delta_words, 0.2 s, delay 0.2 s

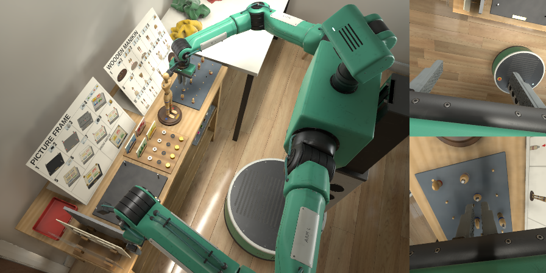R -58 1167 974, 0 100 0, -91 0 41, 12. L -123 886 212, 0 100 0, 36 0 93, 110. Base. Camera 1252, 3 86 50, 100 -4 0

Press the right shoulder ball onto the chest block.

R right 1 down 34 tipaway 0 L right 0 tipaway 0 B500500500
